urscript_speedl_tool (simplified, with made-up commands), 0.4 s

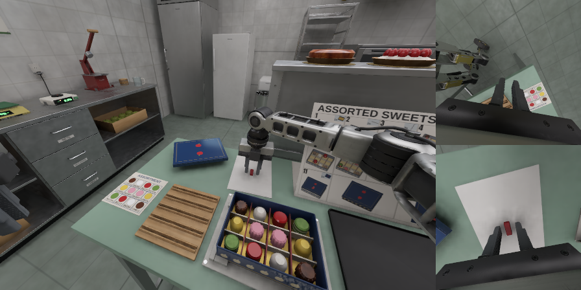R 129 390 436, 0 100 0, 96 0 -28, 30. L -336 237 146, 0 100 0, -44 0 90, 16. Base. Camera 1269, 0 54 84, 100 0 0

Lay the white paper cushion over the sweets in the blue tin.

right: speedl(in_tool([0.000, -0.001, 0.011, 0.00, -0.02, 0.00]), a=5)
right: rq_move(185)
left: speedl(in_tool([0.000, 0.000, 0.000, 0.00, 0.00, 0.00]), a=5)
left: rq_move(218)
set_base([0.000, 0.000, 0.000])
